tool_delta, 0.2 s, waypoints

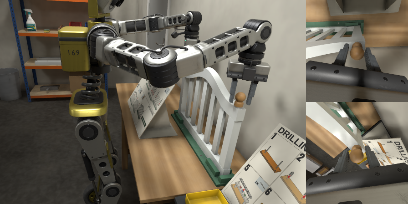R 293 268 639, 0 100 0, 97 0 -25, 41. L 190 268 1083, 0 100 0, 4 0 100, 41. Base. Camera 588, 2 41 91, 100 -5 0

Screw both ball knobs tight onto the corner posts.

R500499500500500396500 L500500500500500396500 B500500500
